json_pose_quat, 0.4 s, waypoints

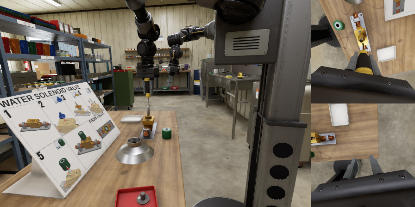R 403 -296 203, 23 9 -97, 37 -93 0, 38. L 441 -19 201, 1 -1 -100, 96 -27 1, 29. Camera 138 759 336, 31 -92 -23, -95 -32 -3
{"right": {"position": [0.403, -0.296, 0.203], "rotation": [0.024, -0.974, -0.189, -0.121], "gripper": 0.038}, "left": {"position": [0.441, -0.019, 0.201], "rotation": [0.006, 0.796, 0.605, -0.001], "gripper": 0.029}}

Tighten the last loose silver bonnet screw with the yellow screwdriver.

{"right": {"position": [0.404, -0.296, 0.203]}, "left": {"position": [0.440, -0.018, 0.196], "rotation": [0.003, 0.984, 0.180, -0.007], "gripper": 0.000}}
